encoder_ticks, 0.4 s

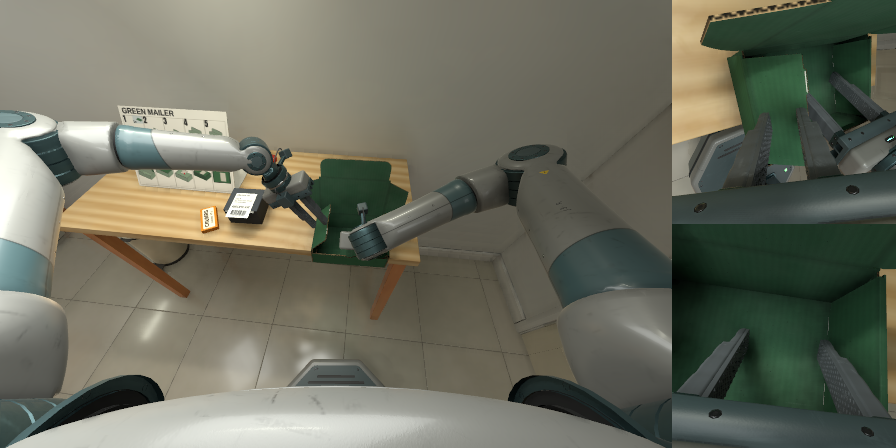R joints 80 22 -117 123 34 -85 119, 543 -81 839, 54 -5 -84, -8 -100 0, 79. L joints 92 38 -108 110 101 -46 60, 550 56 943, -4 -50 -86, -7 -86 50, 29. Torso joints 753. Base. Head 0 52. Camera 128 1 1471, 61 0 -79, 0 -100 0
2962,2303,713,3453,2434,1081,3407,79,3090,2481,816,3294,3192,1523,2725,29,753,0,0,2048,2049,2639

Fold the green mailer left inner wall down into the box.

2956,2303,710,3441,2435,1094,3401,80,3119,2434,776,3288,3138,1471,2797,60,752,0,0,2048,2048,2639
